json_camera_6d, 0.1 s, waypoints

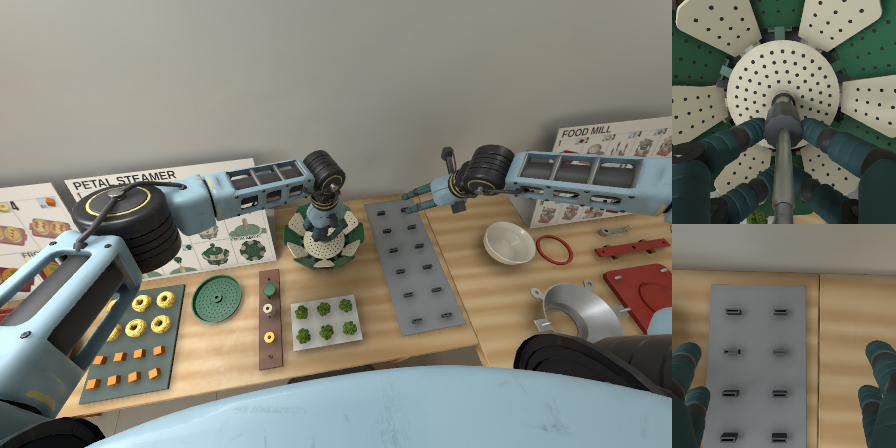R 248 -62 671, -8 14 99, 98 -16 10, 112, tips 18 -66 131, 19 65 131, -19 65 132, -19 -65 131. L -24 22 685, 0 54 84, 87 -41 26, 19, tips 19 17 130, 19 -18 130, -19 -5 127, -19 6 127. Base. Head -9 57. Camera 705, 0 -54 -84
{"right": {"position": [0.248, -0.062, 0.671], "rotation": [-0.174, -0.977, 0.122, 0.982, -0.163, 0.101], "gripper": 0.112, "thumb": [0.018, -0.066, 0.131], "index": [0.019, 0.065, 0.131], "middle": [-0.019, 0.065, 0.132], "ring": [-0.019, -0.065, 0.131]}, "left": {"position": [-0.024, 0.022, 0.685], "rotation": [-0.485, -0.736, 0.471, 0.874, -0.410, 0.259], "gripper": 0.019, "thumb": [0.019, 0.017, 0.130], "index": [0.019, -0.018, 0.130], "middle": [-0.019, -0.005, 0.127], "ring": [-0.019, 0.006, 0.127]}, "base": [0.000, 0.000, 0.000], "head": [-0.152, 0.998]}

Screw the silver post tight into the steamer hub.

{"right": {"position": [0.248, -0.062, 0.671], "rotation": [-0.175, -0.977, 0.123, 0.982, -0.163, 0.100], "gripper": 0.112, "thumb": [0.018, -0.066, 0.131], "index": [0.019, 0.066, 0.132], "middle": [-0.019, 0.066, 0.131], "ring": [-0.019, -0.066, 0.132]}, "left": {"position": [-0.027, 0.025, 0.685], "rotation": [-0.346, -0.785, 0.514, 0.938, -0.290, 0.188], "gripper": 0.004, "thumb": [0.019, 0.001, 0.123], "index": [0.019, 0.007, 0.119], "middle": [-0.019, 0.009, 0.120], "ring": [-0.019, -0.008, 0.120]}, "base": [0.000, 0.000, 0.000], "head": [-0.150, 0.998]}
